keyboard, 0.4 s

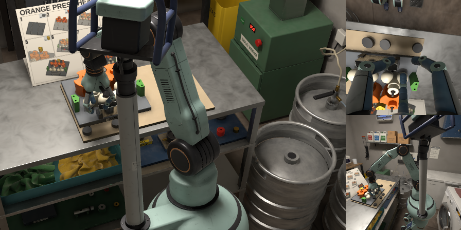R -209 1332 1443, 0 100 -4, -100 0 1, 42, tips 0 -29 147, 25 14 147, -26 14 146. Base. Camera 1444, 3 69 73, 100 -4 0

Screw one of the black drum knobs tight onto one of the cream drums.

> a28 f6 s35 i2 q36
